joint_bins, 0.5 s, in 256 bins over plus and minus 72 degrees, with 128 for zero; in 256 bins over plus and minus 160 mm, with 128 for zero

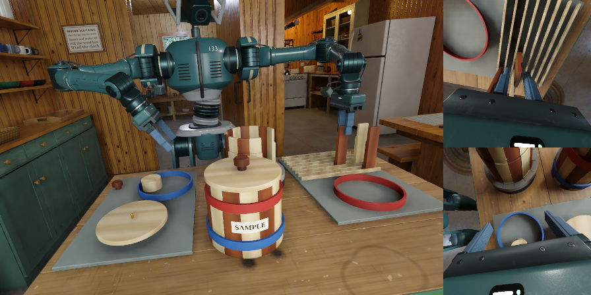R joints 86 53 -95 107 -72 57 136, 442 -118 171, 0 55 -84, 100 1 0, 110. L joints 97 76 -106 95 91 -80 -71, 430 451 144, 0 0 -100, -100 -2 0, 28. Torso joints 483. Base. Camera 1155 -17 372, -95 7 -32, 10 99 -8

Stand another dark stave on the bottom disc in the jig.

128 128 128 128 128 128 128 255 126 128 128 127 128 130 128 65 128 128 128 128
